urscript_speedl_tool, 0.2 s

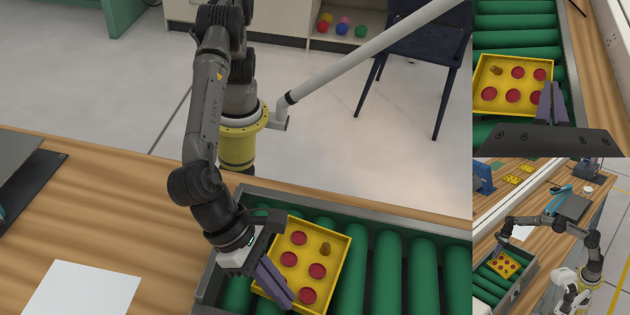R 72 600 311, 54 80 -26, -44 0 -90, 3. Camera 698, 0 69 72, 100 1 0

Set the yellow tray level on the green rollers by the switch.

speedl(in_tool([0.000, 0.000, 0.000, 0.00, 0.00, 0.00]), a=5)
rq_move(190)
